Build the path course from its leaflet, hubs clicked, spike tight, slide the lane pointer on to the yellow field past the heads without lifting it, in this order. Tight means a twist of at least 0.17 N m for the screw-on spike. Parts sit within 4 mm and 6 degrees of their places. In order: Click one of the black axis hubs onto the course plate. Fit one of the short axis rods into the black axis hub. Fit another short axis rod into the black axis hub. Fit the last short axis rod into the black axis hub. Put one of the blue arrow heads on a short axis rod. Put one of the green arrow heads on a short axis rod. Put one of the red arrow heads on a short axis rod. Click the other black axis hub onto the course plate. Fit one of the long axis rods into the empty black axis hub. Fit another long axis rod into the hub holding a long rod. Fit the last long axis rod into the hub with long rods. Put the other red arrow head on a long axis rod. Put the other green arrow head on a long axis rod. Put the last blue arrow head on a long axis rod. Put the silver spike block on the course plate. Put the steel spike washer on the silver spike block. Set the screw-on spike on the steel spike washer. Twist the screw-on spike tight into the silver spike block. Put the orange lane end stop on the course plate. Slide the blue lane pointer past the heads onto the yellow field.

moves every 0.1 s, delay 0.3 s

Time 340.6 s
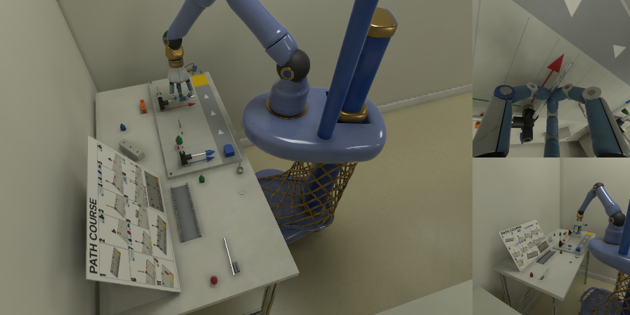C550 R443703504503596474529474408001t500488631i506505632m496505632e494585498

R499501500
R500501500
R501501501
R500501500
R499501499
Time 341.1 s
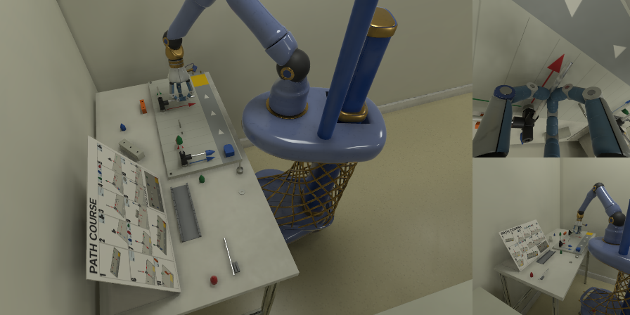C550 R443703504502596474529474408001t500488631i506505632m496505632e494585499

R498500499
R497499499
hold
R498499500
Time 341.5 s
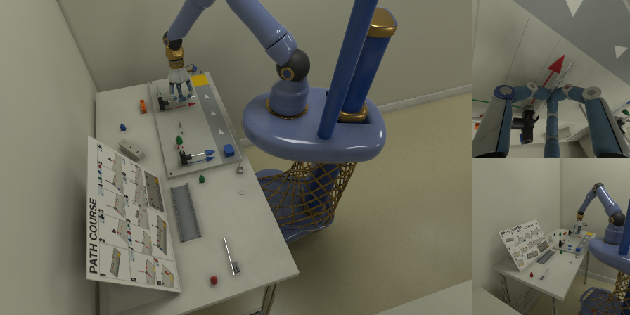C550 R443704504502596474529474408001t500488631i506505632m496505632e494585499

R499500500
R500501499
R500500498
R501500499
R501501499
R499501499
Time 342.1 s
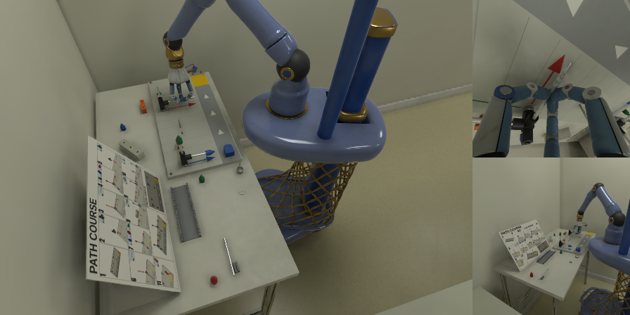C550 R443704504502596474529474408001t500488631i506505632m496505632e494585499

hold
R498499500
R498499499
R498500499
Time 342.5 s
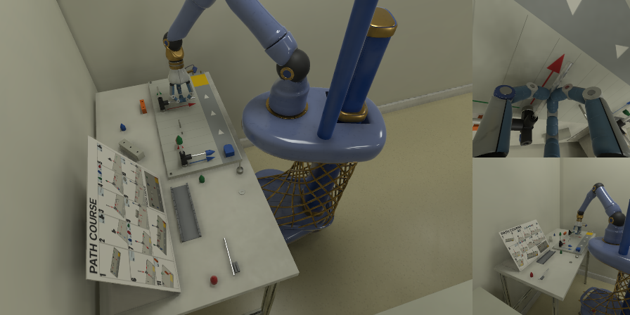C550 R443704503502596474529474408001t500488631i506505632m496505632e494585499

R498500499
R498499499
R498499499
R498500499500500499500
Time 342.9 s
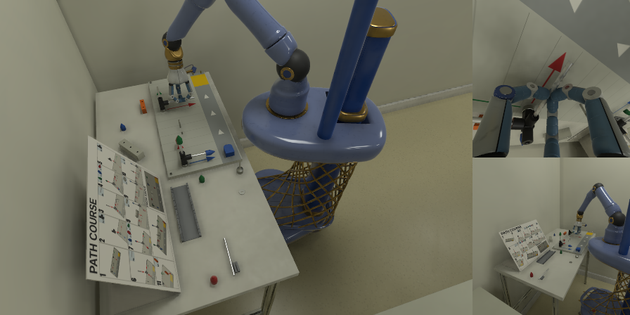C550 R442704503502596474529474408001t500488631i506505632m495505632e494586498

R498500499
R498500499
R498500499
R498500499500500499500
